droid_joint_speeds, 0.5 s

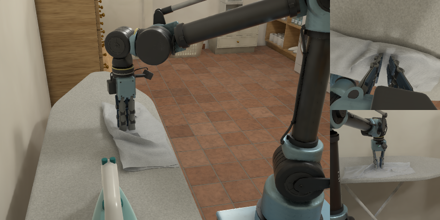R joints -66 0 109 0 90 -31, 468 475 915, -1 0 -100, 99 13 -1, 20. Camera -471 543 1409, 88 -18 -44, -20 -98 0

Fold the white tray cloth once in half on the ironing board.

[0.00, 0.02, 0.06, 0.00, 0.00, 0.00, 0.83]
